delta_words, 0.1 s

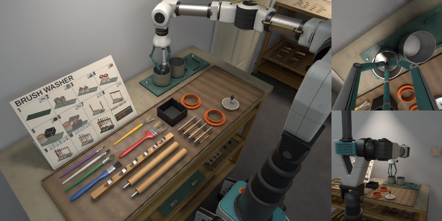R -8 762 1036, 0 100 0, 96 0 -29, 9, tips 0 -11 199, 10 5 199, -9 5 198. Base. Camera 851, 1 72 70, 100 -2 0

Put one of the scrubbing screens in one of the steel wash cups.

R down 7 away 1 close 9t500508498i489492495m509495497 B500500500
